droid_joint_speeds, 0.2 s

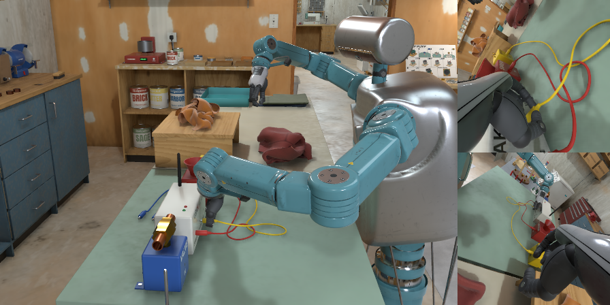R joints 121 62 -86 102 124 -76 -34, 481 -228 222, 0 0 -100, 21 98 0, 12, tips 17 27 106, 18 66 108, 6 43 74. L joints 77 67 -66 98 107 -62 -65, 526 297 31, 21 2 -98, -11 99 0, 1, tips 18 -35 106, 19 -56 107, 7 -45 63. Torso joints 200. Camera 262 1313 570, 20 -93 -32, -98 -21 0

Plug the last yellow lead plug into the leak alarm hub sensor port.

[0.00, 0.00, 0.00, 0.00, 0.00, 0.00, 0.00, 0.87, 0.000, 0.000, 0.000, 0.000, 0.000, 0.000, 0.000, 0.000, 0.000, 0.02, -0.03, 0.01, -0.07, 0.01, -0.04, -0.03, 1.00, 0.001, -0.016, -0.010, 0.002, 0.015, -0.015, 0.000, 0.000, 0.000, 0.000]
